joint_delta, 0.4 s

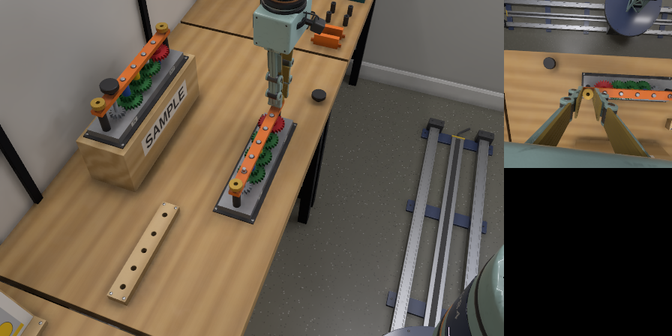R joints 31 39 115 -1 26 154, 616 -360 113, 0 0 -100, 9 100 0, 27. Torso joints 155. Camera 379 448 878, 22 -58 -78, -94 -35 0

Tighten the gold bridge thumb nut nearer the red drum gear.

R501500502506496662515
